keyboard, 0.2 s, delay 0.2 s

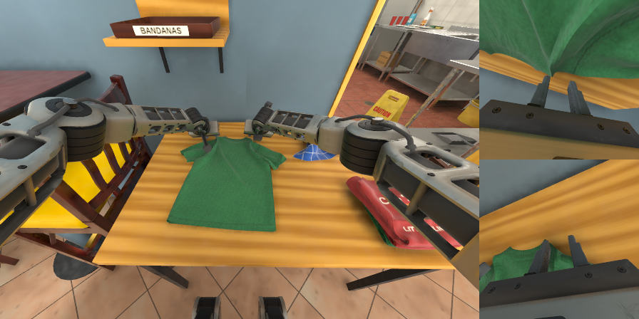R 69 427 585, -6 76 65, 99 13 -6, 34. L -126 430 582, 10 76 64, -99 12 2, 34. Base. Head 0 45. Camera 470, 0 71 71, 100 0 0

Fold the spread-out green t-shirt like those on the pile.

R> d2 r5 s2 L> a3 r6 s1
